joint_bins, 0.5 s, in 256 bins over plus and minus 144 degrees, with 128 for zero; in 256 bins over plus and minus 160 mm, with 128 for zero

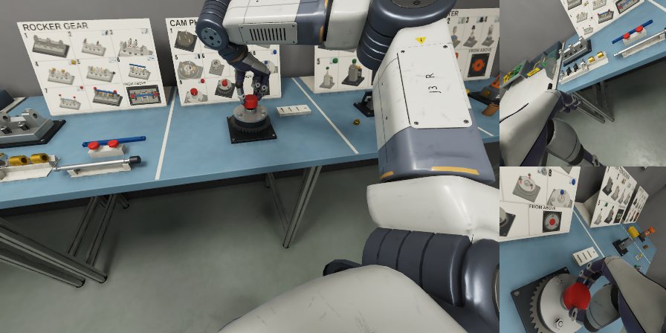R joints 125 36 -121 84 86 -103 116, 599 -326 114, -1 0 -100, 17 -99 0, 37, tips 15 20 124, 25 72 125, 6 72 125, -10 42 56, -22 42 51. L joints 88 92 -50 123 92 -91 32, 399 400 164, 0 0 -100, -100 0 0, 96, tips 15 12 123, 21 -106 124, 4 -106 125, -13 -107 122, -28 -104 102. Torso joints 492. Base. Head -31 46. Camera 119 -41 384, 60 -35 -72, -51 -86 0

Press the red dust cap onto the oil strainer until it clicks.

128 128 127 129 128 129 129 60 128 128 128 128 128 128 128 128 128 128 128 128 128 128 128 128 128 128 128 128 128 128 255 128 128 128 128 128 128 128 128 128 128 128 128 128 128 128 128 128 128 128 128 128
